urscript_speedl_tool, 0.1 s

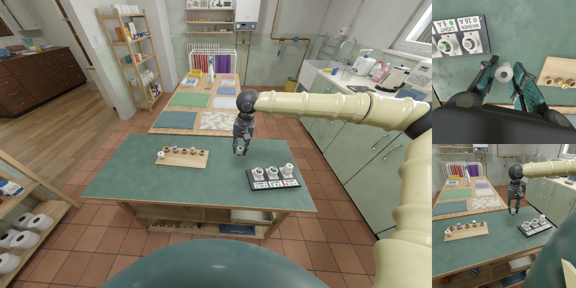R 113 468 478, -1 100 0, -95 -1 30, 31. Camera 645, 0 68 73, 100 0 0

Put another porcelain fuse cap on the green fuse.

speedl(in_tool([-0.005, -0.159, 0.003, 0.02, 0.00, -0.70]), a=5)
rq_move(188)
